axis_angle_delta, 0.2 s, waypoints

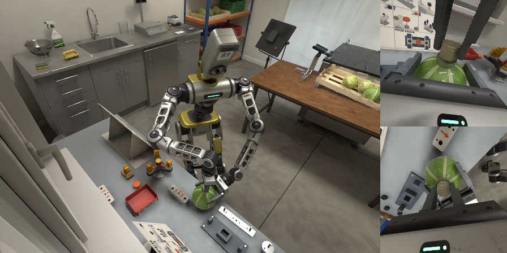R 511 -185 151, 0 0 -100, -98 21 0, 31. L 514 -197 101, 17 -97 -14, -98 -18 0, 102. Base. Camera 1027 -482 1041, -71 27 -65, 32 95 4

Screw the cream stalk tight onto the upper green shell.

right position: 0.1 0.1 -0.1; rotation: 0.02 0.00 -1.00 15.5; gripper: 2.1
left position: 0.0 0.1 -1.2; rotation: 0.98 0.15 0.13 1.7; gripper: 10.0
